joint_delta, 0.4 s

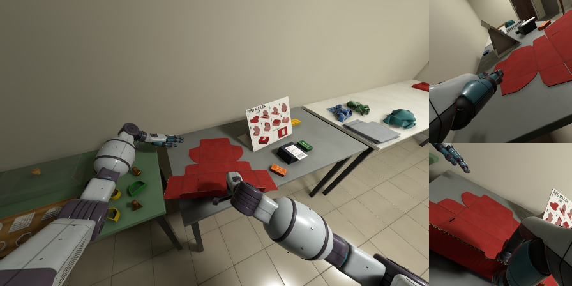R joints 33 38 -51 130 0 -85 61, 523 -81 870, 12 0 -99, 99 0 12, 0, tips 21 46 153, 30 63 155, 6 66 153. L joints 54 26 -12 58 71 -76 -68, 828 321 839, 8 -15 -99, -48 86 -17, 36, tips 72 -128 92, 38 -178 119, 6 -190 126. Torso joints 532. Base. Head 0 42. Camera 157 0 1515, 74 0 -67, 0 -100 0

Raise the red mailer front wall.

R496503499508495491510500t502517494i499488495m500496498 L500500500502500500501499t500499500i500501501m500500500 B500500500
